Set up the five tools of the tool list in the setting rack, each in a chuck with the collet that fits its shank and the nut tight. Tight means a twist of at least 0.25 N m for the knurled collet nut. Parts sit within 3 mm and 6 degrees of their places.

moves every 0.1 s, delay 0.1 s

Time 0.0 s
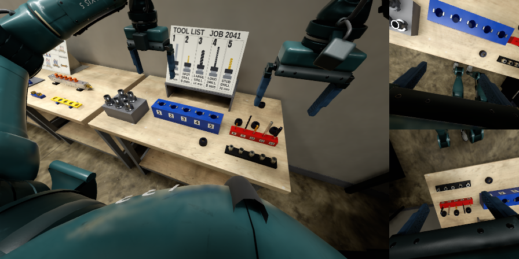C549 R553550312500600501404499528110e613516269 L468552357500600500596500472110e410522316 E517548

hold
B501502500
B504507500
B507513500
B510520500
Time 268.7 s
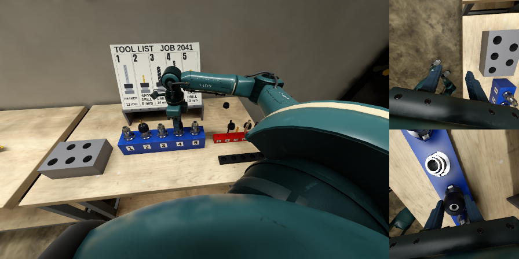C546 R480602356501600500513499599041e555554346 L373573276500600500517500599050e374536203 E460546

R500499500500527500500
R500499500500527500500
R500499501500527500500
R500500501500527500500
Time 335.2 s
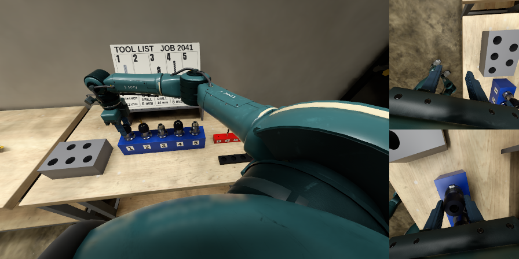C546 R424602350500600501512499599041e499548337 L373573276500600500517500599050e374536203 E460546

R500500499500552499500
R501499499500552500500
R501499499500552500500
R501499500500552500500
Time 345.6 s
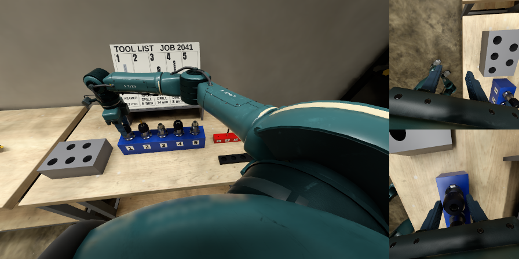C546 R424602350500600501479499598054e499546337 L373573276500600500517500599050e374536203 E460546

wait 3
R500501499
R500502499
hold
hold
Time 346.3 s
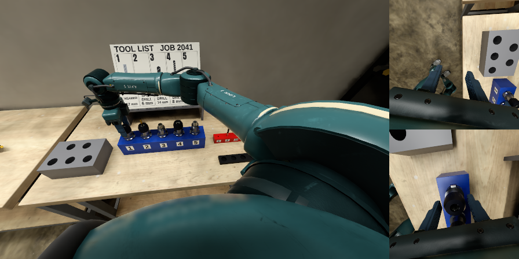C546 R424602349500600500479500598054e499547337 L373573276500600500517500599050e374536203 E460546

hold
R500496500
R500491500
R500485500
R500480499
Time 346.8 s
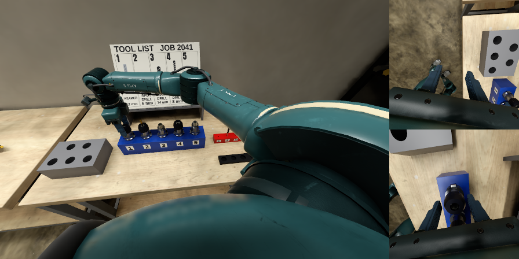C546 R424600349500600501479500598054e499545338 L373573276500600500517500599050e374536203 E460546

R500474499
R503469500500500500503
R515472502
R528478504500501500493
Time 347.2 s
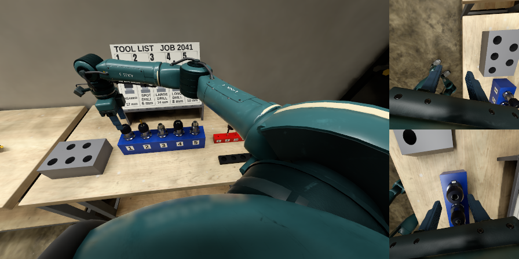C546 R425588349500600501479499598057e501539339 L373573276500600500517500599050e374536203 E460546

R537488505
R541496505500501500493
R544500505
R545501506
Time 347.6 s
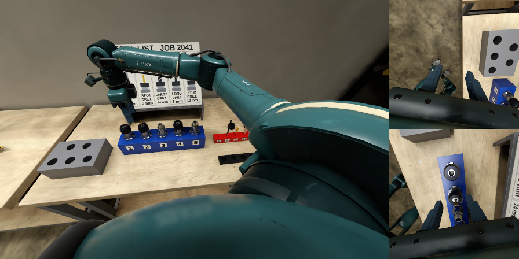C546 R441583351500600501480499598049e519539346 L373573276500600500517500599050e374536203 E460546

R545501505499501499500
R545501504499502499496
R544502505
R544502505500501500500
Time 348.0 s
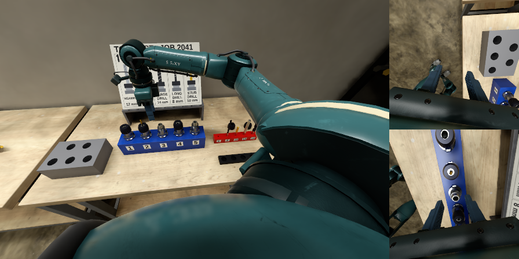C546 R461584353500600501482499598045e538540349 L373573276500600500517500599050e374536203 E460546

R543502504
R543502504500501499496
R544502505499501499500
R544501506499501500500
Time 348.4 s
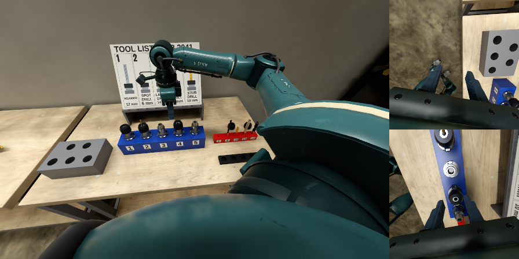C546 R480585355500600501483499599041e557541347 L373573276500600500517500599050e374536203 E460546

R544500506500501500500
R544500506500501499496
R544501506500501499500
R543502506500501500500
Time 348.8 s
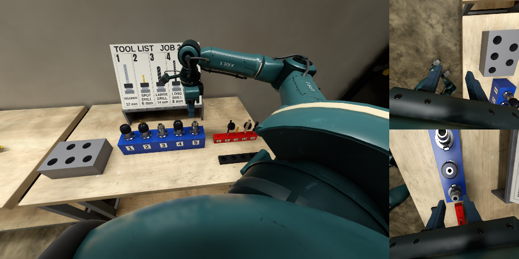C546 R499585358500600501485499599037e574541340 L373573276500600500517500599050e374536203 E460546

R544502505500501500500
R545502505499501500496
R544501505499501499500
R544501505500501499500
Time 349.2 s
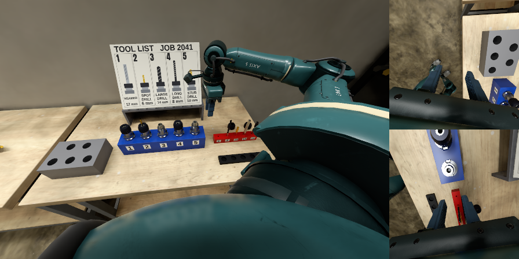C546 R518586360500600500486499599033e590540330 L373573276500600500517500599050e374536203 E460546

R543501504500501500500
R544500503500501500496
R544500504500501499500
R543502505500501499500
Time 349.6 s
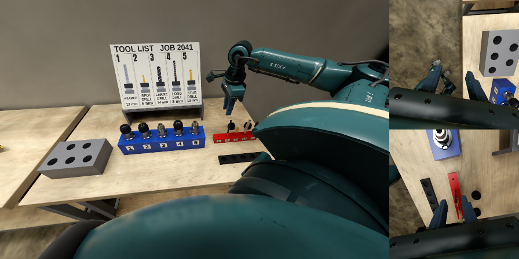C546 R537586362500600501488499599029e601537317 L373573276500600500517500599050e374536203 E460546

R536513505500501500500e515500478
R526525504500501500500
R514535503
R505541501
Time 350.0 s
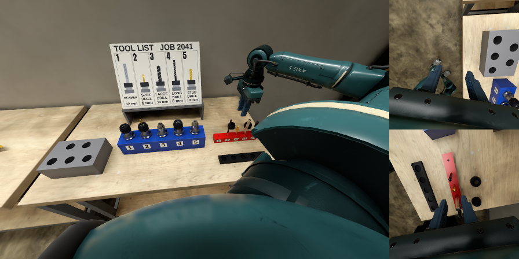C546 R551592364500600501489499599029e606536311 L373572276500600500517500599050e374536204 E460546

R501541500
R500536500
R499529499
R498523499
